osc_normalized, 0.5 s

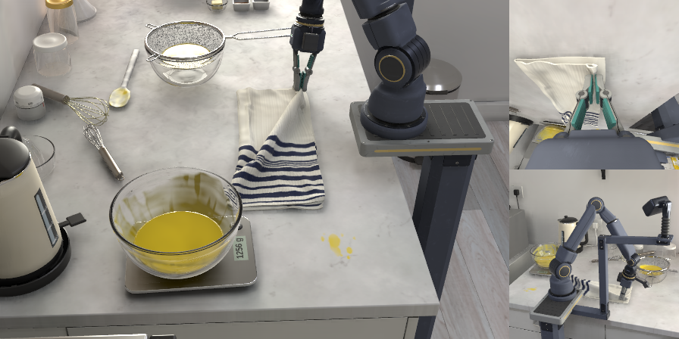R 270 -246 32, 13 26 -96, -99 -3 -14, 3. Camera 441 1156 879, -4 -79 -62, -100 4 0

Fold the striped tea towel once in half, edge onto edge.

[-0.023, 0.001, 0.000, -0.002, -0.006, -0.001, 0.66]
